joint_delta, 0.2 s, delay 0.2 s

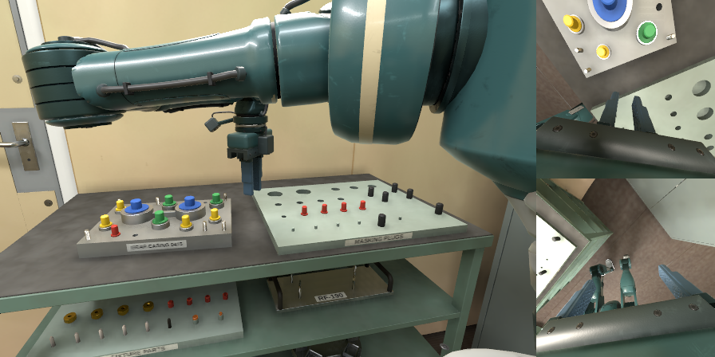R joints 107 53 -82 125 -70 101 -106, 340 -187 248, 0 0 -100, 0 -100 0, 110. L joints 107 109 -108 128 -96 91 -76, 261 443 99, 0 0 -100, 99 -11 0, 24. Torso joints 416. Base. Camera -270 210 292, 90 33 -29, 34 -94 -1

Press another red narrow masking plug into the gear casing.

R500500500499500500500500 L489305453496514424684500 B500500500
